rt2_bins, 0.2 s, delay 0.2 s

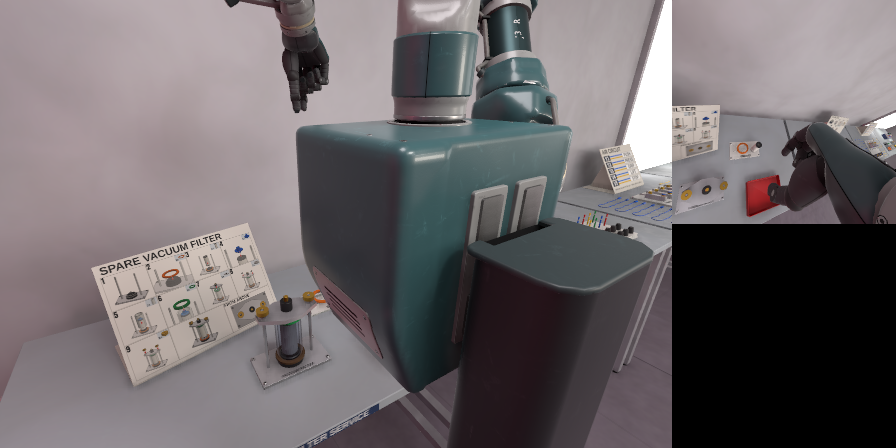R 449 -48 629, -1 1 -100, 79 -61 -1, 28, tips 15 17 124, 15 76 125, 6 44 74, -10 40 66, -21 39 60. Base. Camera -204 253 657, 80 -47 -37, -51 -86 -2

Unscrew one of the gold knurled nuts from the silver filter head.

0 128 128 116 128 128 128 181 128 128 128 128 128 128 128 128 128 128 128 128 128 128 128 128 128 128
